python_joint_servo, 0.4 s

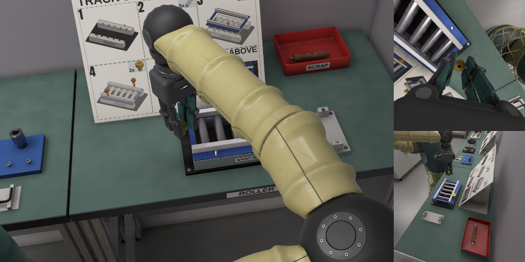R joints 121 28 82 113 118 86 -7, 583 39 969, 0 0 -100, -100 2 0, 22. Torso joints 431. Camera 219 -543 1700, 38 55 -74, 77 -63 -7
arm.servo_j([2.108, 0.485, 1.425, 1.964, 2.053, 1.497, -0.124])
arm.gripper.move(0.022)
torso.move(0.431)

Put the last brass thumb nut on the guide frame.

arm.servo_j([2.068, 0.541, 1.458, 1.961, 2.020, 1.551, -0.426])
arm.gripper.move(0.013)
